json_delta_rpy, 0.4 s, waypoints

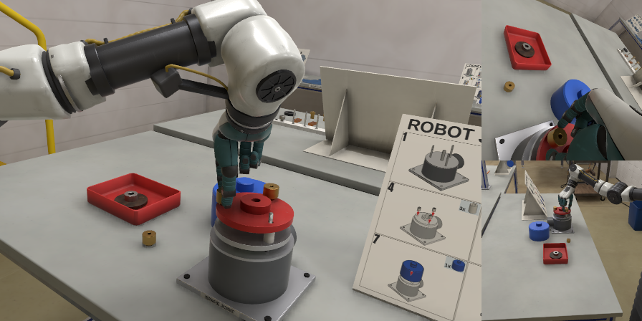R 494 -587 154, 0 0 -100, 70 72 0, 18, tips 15 23 124, 15 70 125, 7 43 74, -10 40 66, -22 40 60. Base. Camera 80 -902 387, 77 54 -33, 60 -80 8

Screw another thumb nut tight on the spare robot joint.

{"arm": {"position": {"x": -0.2, "y": 0.8, "z": -0.8}, "rotation": {"roll": 0.0, "pitch": 0.0, "yaw": -0.1}, "grip": 0.12, "thumb": {"thumb_x": 0.0, "thumb_y": 5.0, "thumb_z": 0.0}, "index": {"index_x": 0.0, "index_y": -5.0, "index_z": 0.0}, "middle": {"middle_x": -0.1, "middle_y": 0.1, "middle_z": -0.6}, "ring": {"ring_x": 0.0, "ring_y": 0.1, "ring_z": 0.0}, "little": {"little_x": 0.2, "little_y": 0.0, "little_z": -0.5}}}
